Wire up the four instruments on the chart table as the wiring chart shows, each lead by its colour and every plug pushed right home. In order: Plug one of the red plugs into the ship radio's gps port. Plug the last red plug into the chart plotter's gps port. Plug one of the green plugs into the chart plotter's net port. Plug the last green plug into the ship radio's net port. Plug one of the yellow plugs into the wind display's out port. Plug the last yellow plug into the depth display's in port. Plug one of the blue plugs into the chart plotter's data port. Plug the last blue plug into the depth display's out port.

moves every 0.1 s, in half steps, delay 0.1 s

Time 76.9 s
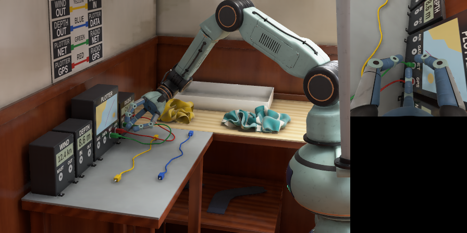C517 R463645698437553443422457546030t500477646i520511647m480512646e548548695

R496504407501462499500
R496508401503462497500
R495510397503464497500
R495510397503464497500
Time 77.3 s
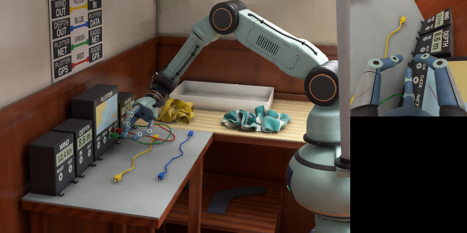C517 R463646677456555429412458522030t500477646i520511647m480512646e542550689

R496514398503464497500
R496516410501468499500
R496516429501476499500
R497514449503484500500
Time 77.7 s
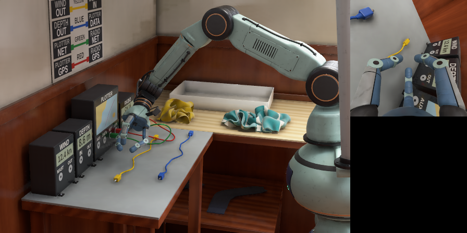C517 R463649657475557422409459499030t500477646i520511647m480512646e536553680

R500512466500492500500
R500508480
R500504489500500500500
hold
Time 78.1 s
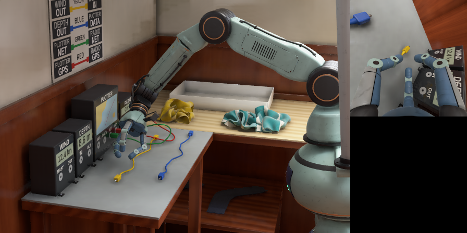C517 R462651650480557421409459494030t500477646i520511647m480512646e533555676

hold
hold
R500500500
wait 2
R497504486
R493512470500498500500
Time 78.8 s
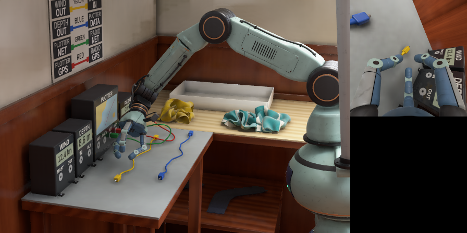C517 R462652649480558421409459494030t500477646i520511647m480512646e533555675

R491520458
R488524452
R488530455
R490534462499498501500
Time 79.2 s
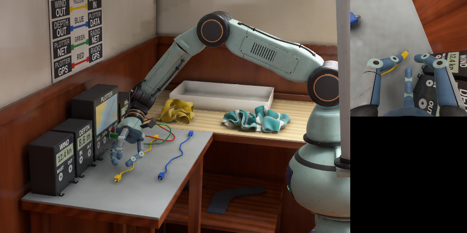C517 R460655641481558421409459493030t500477646i520511647m480512646e531557671

R493532473
R496528482500500500500
R498518490
R500512494t500506500i495497500m505497500
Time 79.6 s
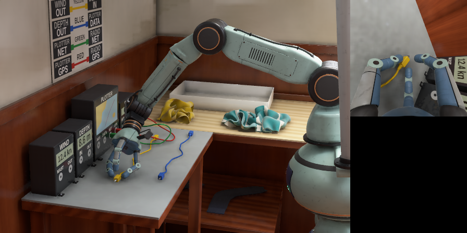C517 R459662635481557420409459492030t500477646i520511647m480512646e528563669

Rt500511500i490494500m510494500
R499506499t500508501i492496500m507495500
R500504500t500504498i493496497m506496497
R500504500t500506496i491495494m510492493
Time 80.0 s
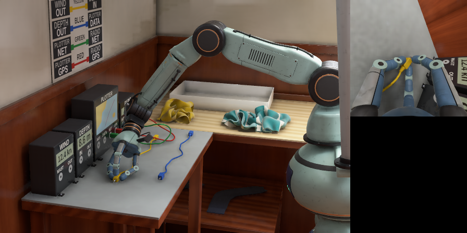C517 R459663634481557420409459492015t500486647i513507647m486509647e527564668

R500504500t500509494i487492491m515489490
Rt500508496i492495494m512490492
R500502500t500509495i493496495m512489491
Rm512489492
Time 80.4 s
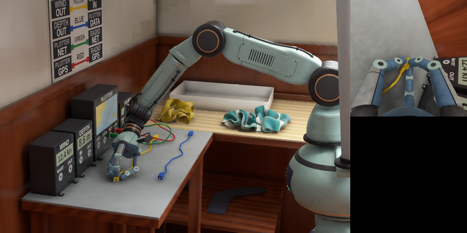C517 R459664634481557420409459492008t500487645i507504642m488510646e527564668

hold
hold
R500490500t500514492i487492491m519484486
R500478497500502500500t500518490i483490488m523482482
R497464492500508500500t500516491i487493491m520483484
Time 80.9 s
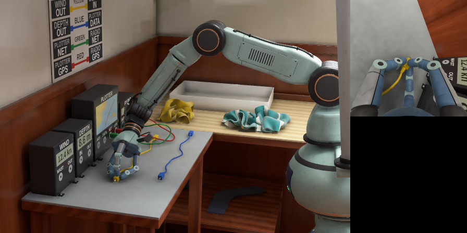C517 R459662634481557420409459492006t500487645i505503641m488509645e528564668

R494458483499518501500t500512494i493497496m516486489
R487454465499528501500
R482454446497534500500t500513493m515486488
R477456432496536501500m515485488
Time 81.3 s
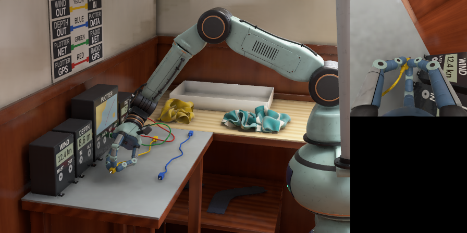C517 R456653628468556424409458507006t500486645i504502641m488509645e531553665

R472460423497538503500
R472466420497538503500t500515491i491496494m518483486
R472468417497538503500t500514492i493496495m516484487
R471472418497538503500t500516491i490495494m519482485
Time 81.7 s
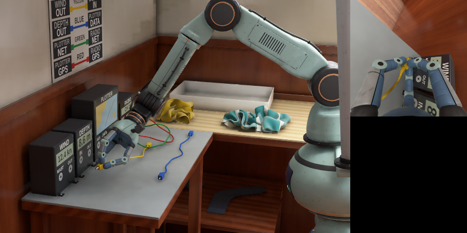C517 R450645612447554434416458533006t500487645i504502641m488509645e534543653

R468476421497538503500t500518489i488494491m521481482
R470480428497538503500t500519489i487493491m522480481
R471484438497538503500
R475490451499538504500m522479481
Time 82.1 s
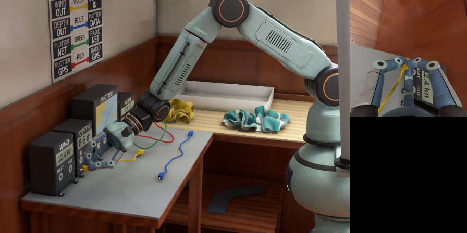C517 R443640597430552450429457556005t500487645i503502641m488508645e537538639

R478496465499538504500
R481500482499540504500
R484506496500540506500
R489514517500538506500t499519488i489494491m522479480
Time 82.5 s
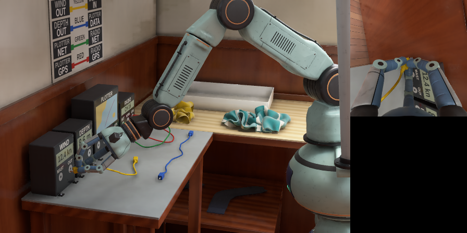C517 R438640591418549471448457574005t500487645i503502641m488508645e538539628

R493520535500538506500
R495526557501540504500i489495492
R497532572501540504500
R498538585500540506500
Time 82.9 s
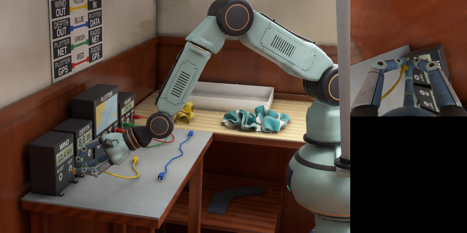C517 R437644600412547496472456585005t500487645i503502641m488508645e537542623

R498540591500538506500
R497534578501532504500t499520488i490495493m522478480
R494524558503524503500
R490514535501516501500
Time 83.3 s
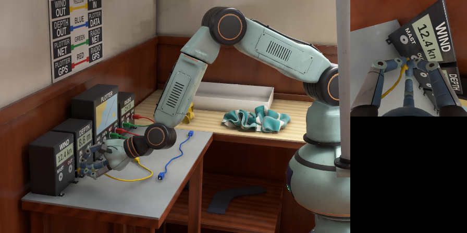C517 R436652618412545517495456589005t500487645i503502641m488508645e533549624

R492508520t499515492i497500499m516480486
R493506510t499514493i499501500m515480487
Rt499514492m515480486
Rt499515492
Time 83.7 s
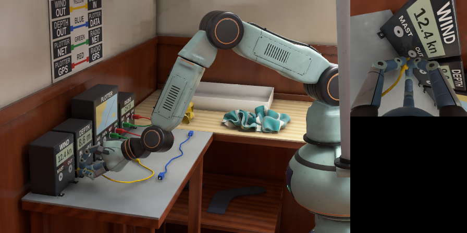C517 R435654622413544522499455589005t500486645i503502641m488508645e532551625

hold
R499500501
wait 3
Rt499515491i500501500
hold
hold
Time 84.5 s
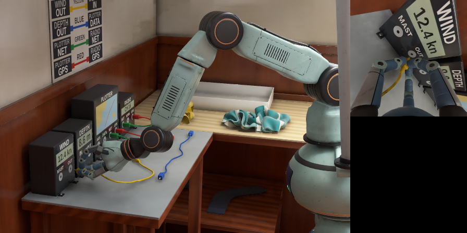C517 R435654622413544522500455589006t500486645i503502641m488508645e531552625

R499498499501502501500
R496496499501502504500
R494496500501500504500t499515491i500499500
R493498501503500503500t499515491
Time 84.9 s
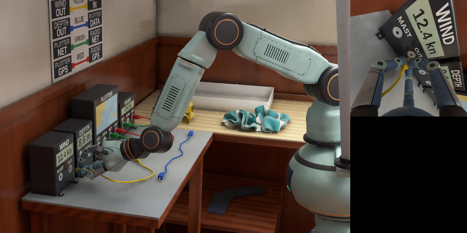C517 R434653622413543523501455589006t500486645i504503641m488508645e531552625

R492500503t499516491
R489500503t499516492
R487500504t499516492m516481486
R487500504t499516492i501500501
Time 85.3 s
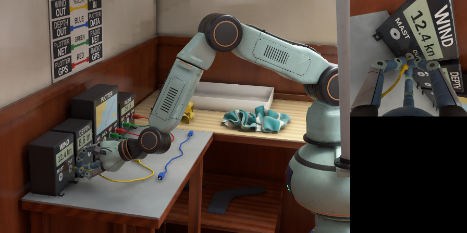C517 R432653623412542523501453589006t500486645i504503641m488508645e531553625

R486500503t499517491i499499500m517480485
R484500504t499519489i497497498m519479482
R480500506t499521487i493496496m522478480
R477500506t499521487i493496495m523477479
